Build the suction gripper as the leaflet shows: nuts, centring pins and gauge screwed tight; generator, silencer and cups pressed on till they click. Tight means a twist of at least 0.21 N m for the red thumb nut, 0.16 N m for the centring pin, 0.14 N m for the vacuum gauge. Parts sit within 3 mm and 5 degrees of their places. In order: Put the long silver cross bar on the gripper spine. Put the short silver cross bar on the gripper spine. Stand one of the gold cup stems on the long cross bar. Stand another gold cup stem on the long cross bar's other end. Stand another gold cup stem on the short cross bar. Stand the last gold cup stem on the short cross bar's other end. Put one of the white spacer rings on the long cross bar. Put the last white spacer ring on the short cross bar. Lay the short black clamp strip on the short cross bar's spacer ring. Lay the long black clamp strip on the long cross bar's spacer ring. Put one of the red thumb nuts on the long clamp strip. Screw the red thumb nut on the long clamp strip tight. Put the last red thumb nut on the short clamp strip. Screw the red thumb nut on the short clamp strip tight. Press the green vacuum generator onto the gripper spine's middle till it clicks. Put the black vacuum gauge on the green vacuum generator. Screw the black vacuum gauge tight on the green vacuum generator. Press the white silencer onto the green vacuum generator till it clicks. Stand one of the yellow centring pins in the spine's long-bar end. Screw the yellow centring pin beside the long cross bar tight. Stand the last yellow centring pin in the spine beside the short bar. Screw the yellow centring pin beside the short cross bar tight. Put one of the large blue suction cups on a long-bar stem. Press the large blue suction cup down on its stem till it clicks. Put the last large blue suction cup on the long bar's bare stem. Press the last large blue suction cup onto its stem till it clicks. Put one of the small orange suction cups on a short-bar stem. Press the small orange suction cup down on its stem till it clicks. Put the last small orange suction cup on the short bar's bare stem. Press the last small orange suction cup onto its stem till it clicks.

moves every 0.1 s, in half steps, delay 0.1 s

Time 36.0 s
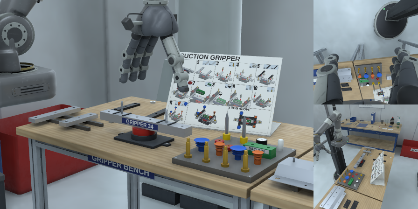C513 R499550564500600500431500573153t500408676i530590678m500590678r470590678e439443633

R499500497
hold
hold
hold
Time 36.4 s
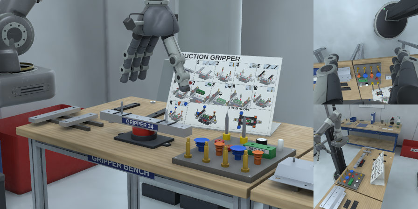C513 R499550564500600500431500573153t500408676i530590678m500590678r470590678e439443633

R500508522500486500500t500505500i500495500m500495500r500495500
R503518548500470500500t500512500i500488500m500488500r500488500
R503524577500456500500
R501528598500446500500t500510499i500490499m500490499r500490499
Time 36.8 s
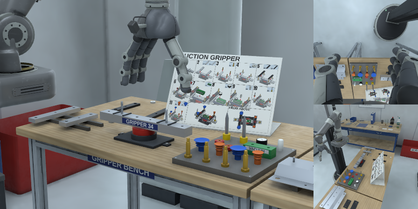C513 R499553574500600500418500557139t500417677i530580679m500580679r470580679e434441634

R498532610500444500500t500508499i500490499m500490499r500490499
R495532615500446500500t500507500i500489500m500489500r500489500
R490528617500448500500t500506500i500488500m500488500r500488500
R485526617500452500500t500507500i500487500m500487500r500487500
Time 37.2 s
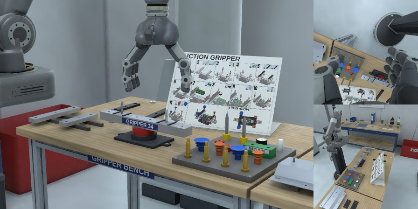C513 R498560599500600499402500518119t500426676i530567678m500567678r470567678e424437637

R481524617502456501500t500507500i500488500m500488500r500488500e462488500
R479522617502458501500t500508499i500488500m500488500r500488500
R475522617502460501500t500509499i500488500m500488500r500488500
R468522616502462501500t500510500i500488500m500488500r500488500
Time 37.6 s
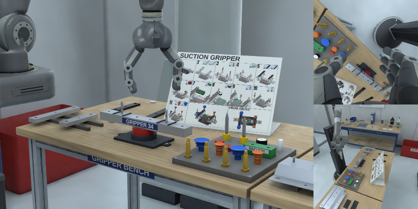C513 R493566625500600499401500484096t500434676i530553678m500553678r470553678e417435639

R465522614500462500500t500510500i500488500m500488500r500488500
R461520612500464500500t500511500i500488500m500488500r500488500
R455518611502466501500t500511500i500495500m500495500r500495500
R451518610503466499500t500511500i500495500m500495500r500495500
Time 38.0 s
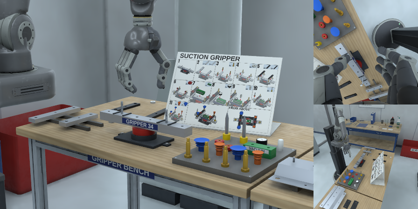C513 R485570651500600499410499457071t500445676i530540678m500540678r470540678e412435642

R447520605502464501500t500512500i500497500m500497500r500497500
R443520604502464501500t500512500
R441518603502466501500t500503500i500498500m500498500r500498500
R438518601502466501500t500512498i500492499m500492499r500492499
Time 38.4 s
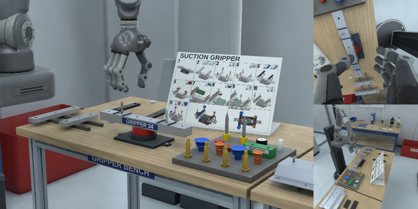C513 R470575677500600499427499432057t500457676i530537678m500537678r470537678e408436647

R432520598502464501500t500501500i500499500m500499500r500499500
R431520597502464501500t500513498i500494499m500494499r500494499
R428520594502464501500t500500501i500503500m500503500r500503500
R424522592502462501500
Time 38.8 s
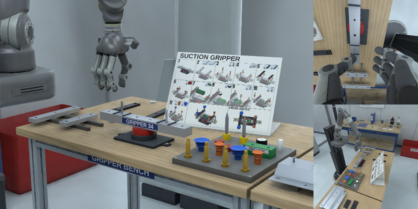C513 R457579696500600499446499416045t500464675i530533677m500533677r470533677e403438655

R423522589502460501500t500497501
R421522589502460501500
R421522586502458501500
R419524585502454501500
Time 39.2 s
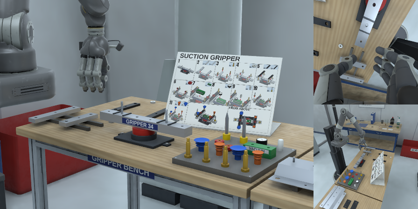C513 R439584717500600499475499403051t500462676i530536678m500536678r470536678e398442664

R417526584502452501500
R418528582502450501500
R417530580502448501500
R418530578502444501500
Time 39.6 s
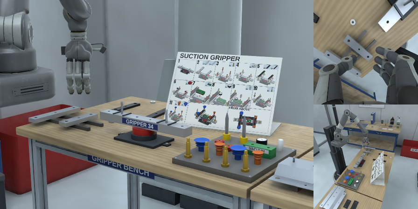C513 R420591735500600499514499401051t500462676i530536678m500536678r470536678e393449675

R427528567502436501500
R443526554502432501500e508524530
R455522543504436502500e515522525
R463522535504444502500
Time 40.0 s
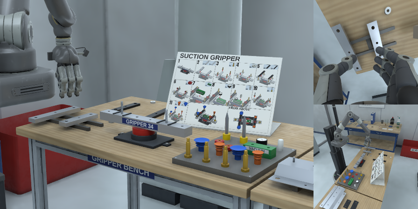C513 R406597748501600499560499420051t500462676i530536678m500536678r470536678e392455683

R458530537502462501500
R453540542500480500500
R460546536500488500500
R473544523502488501500
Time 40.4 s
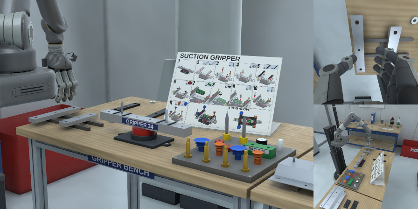C513 R397605757501600499576499435051t500462676i530536678m500536678r470536678e390463691

R488530510502490501500
R496516503502494501500
R500508500
hold
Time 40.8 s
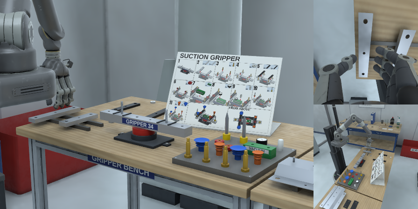C513 R395610758500600500579500439051t500462676i530536678m500536678r470536678e390467693

hold
hold
hold
R498520504
R495540506
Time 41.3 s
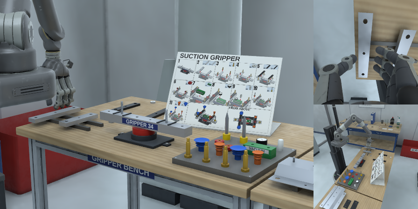C513 R395611758500600500579500439051t500462676i530536678m500536678r470536678e390468694

R496546505
R498536504
R500520500
R501506498
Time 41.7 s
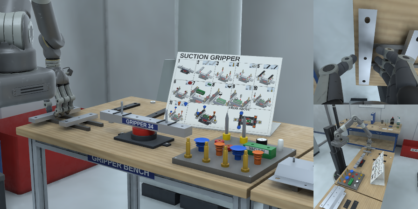C513 R394619759500600500579500439051t500462676i530536678m500536678r470536678e389473698

hold
hold
Rt500504500i500497501m500497501r500497501
Rt500505500i500496501m500496501r500496501
Rt500505500i500496500m500496500r500496500
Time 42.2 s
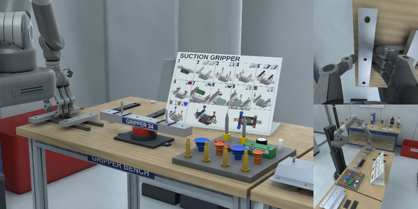C513 R394620759500600500579500439049t500463676i530535678m500535678r470535678e389473698

Rt500505500i500494500m500494500r500494500
Rt500505500i500494500m500494500r500494500
Rt500501500
Ri500495500m500495500r500495500
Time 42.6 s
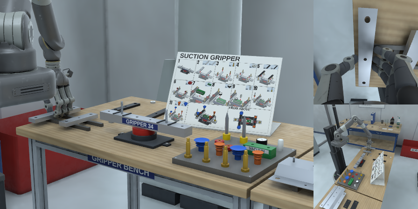C513 R394620759500600500579500439038t500467676i530529678m500529678r470529678e389473698

Rt500505499i500497499m500497499r500498499
Rt500515496i500494498m500494498r500494498
Rt500524492i500490497m500490497r500490497
Rt500526490i500488496m500488496r500488496
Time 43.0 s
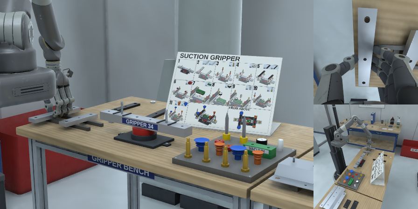C513 R394620759500600500579500439036t500468676i530527678m500527678r470527678e389473698

Rt500525491i500487496m500487496r500487496
hold
hold
R506478496
